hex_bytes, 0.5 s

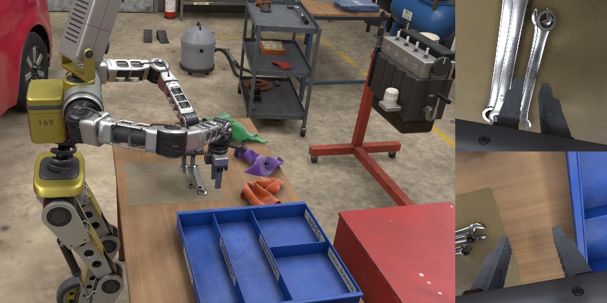R 33 998 1568, 0 100 0, 24 0 -97, 50. L -75 1089 1783, 1 100 0, -97 1 -23, 19. Base. Camera 1130, 4 49 87, 100 -7 0

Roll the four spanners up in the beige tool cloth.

8008008008008008008BB83C77B7E27E780D7F28A8800800800
